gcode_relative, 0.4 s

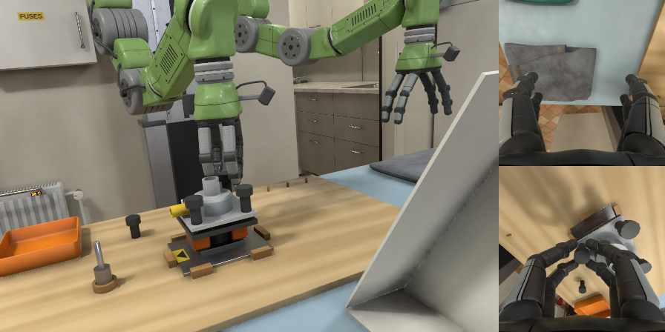R 534 -98 118, 0 0 -100, 86 -50 0, 11, tips 18 -13 146, 18 13 147, -18 13 146, -18 -13 146. L 478 386 153, 0 0 -100, 0 -100 0, 126, tips 18 74 147, 18 -74 147, -18 -74 147, -18 74 147. Base. Camera 1091 -290 280, -89 38 -25, 41 91 -9

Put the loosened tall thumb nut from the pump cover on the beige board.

T1 G91 G1 X-0.7 Y0.1 Z0.1 A0.0 B0.0 C0.0 S1.0
T1 M100 (thumb) 0.0 4.6 0.0
T1 M100 (index) 0.0 -4.8 -0.1
T1 M100 (middle) 0.0 -5.0 -0.1
T1 M100 (ring) 0.0 4.6 0.0
